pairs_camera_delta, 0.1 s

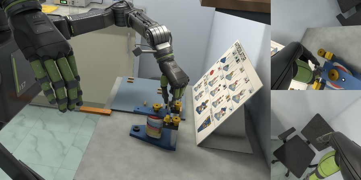R -146 -4 524, -7 87 49, 73 38 -57, 96, tips 15 -12 123, 21 106 124, 4 106 125, -13 107 122, -28 104 102. L 114 41 946, -7 87 49, -64 -42 64, 0, tips 15 -35 124, 16 -56 126, 7 -45 62, -10 -43 56, -22 -42 51. Base. Camera 645, 7 -87 -49

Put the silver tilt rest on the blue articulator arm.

R: position x=+0 y=+0 z=+0 | L: position x=-1 y=+1 z=+0 grip=-1 thumb thumb_x=+3 thumb_y=-14 thumb_z=-4 index index_x=+2 index_y=+15 index_z=-6 middle middle_x=+0 middle_y=+0 middle_z=+0 ring ring_x=+0 ring_y=+0 ring_z=+0 little little_x=+0 little_y=+0 little_z=+0 | base forward=+0 left=+0 turn_left=+0.0
